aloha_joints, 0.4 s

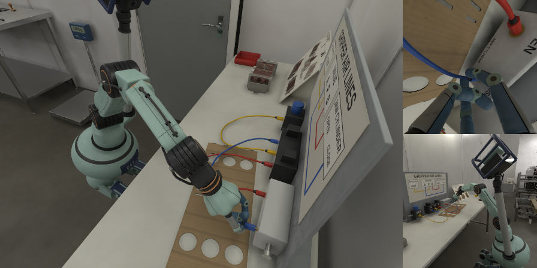R joints 29 25 67 34 44 -44, 684 -259 63, 63 0 -78, 78 0 63, 19, tips 0 28 102, 10 -7 145, -9 -7 145. Torso joints 36. Base. Camera 679 -542 618, -29 68 -67, 92 40 1
[0.501, 0.444, 1.165, 0.593, 0.767, -0.774, 0.14, 0.000, 0.028, 0.102, 0.010, -0.007, 0.145, -0.009, -0.007, 0.145, 0.036, 0.000, 0.000, 0.000]

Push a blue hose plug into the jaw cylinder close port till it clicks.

[0.503, 0.431, 1.197, 0.614, 0.742, -0.798, 0.02, 0.000, 0.028, 0.101, -0.001, 0.001, 0.143, 0.000, 0.004, 0.145, 0.036, 0.000, 0.000, 0.000]
